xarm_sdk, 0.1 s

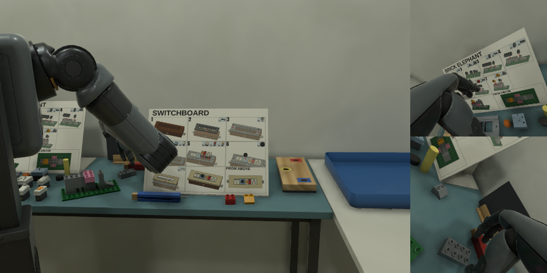R 531 -410 825, 1 -20 -98, 99 11 -1, 50, tips 17 13 123, 27 80 125, 6 80 125, -13 40 67. L 603 -59 1044, 0 0 -100, -100 0 0, 96, tips 17 13 122, 29 -106 123, 6 -107 125, -18 -107 121. Base. Camera -830 -177 1286, 89 -36 -27, -38 -92 -3
right.set_servo_cartesian([531.1, -410.4, 825.4, -179.4, 11.3, 96.5])
right.set_gripper_position(447)
right.move_thumb(16.7, 13.4, 123.4)
right.move_index(26.6, 80.3, 124.6)
right.move_middle(5.6, 80.5, 124.6)
right.move_ring(-13.1, 40.1, 67.0)
left.set_servo_cartesian([603.5, -58.7, 1043.8, -180.0, -0.1, -90.0])
left.set_gripper_position(850)
left.move_thumb(16.8, 12.6, 122.0)
left.move_index(29.1, -106.0, 123.5)
left.move_middle(5.6, -106.9, 124.6)
left.move_ring(-18.0, -107.0, 121.0)
base.move(0.0, 0.0, 0.0)

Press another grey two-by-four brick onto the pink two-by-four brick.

right.set_servo_cartesian([529.6, -406.1, 820.7, -179.4, 11.3, 98.3])
right.set_gripper_position(420)
right.move_thumb(16.7, 15.9, 123.4)
right.move_index(26.6, 78.8, 124.6)
right.move_middle(5.6, 78.5, 124.6)
right.move_ring(-13.1, 40.1, 67.1)
left.set_servo_cartesian([603.5, -58.7, 1043.7, -180.0, -0.1, -90.0])
base.move(-0.1, 0.0, 0.0)
